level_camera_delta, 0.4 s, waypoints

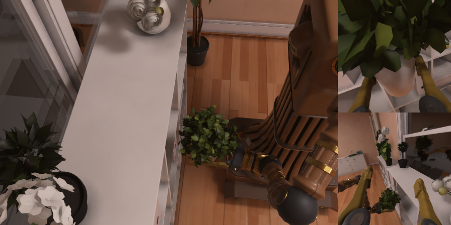R 128 560 729, -52 7 -85, -78 36 51, 100. L 88 1032 486, -94 2 34, 34 0 94, 91. Camera 1141, -4 85 52, 100 4 0

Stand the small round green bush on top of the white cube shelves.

R500500500 L497357434501509500490
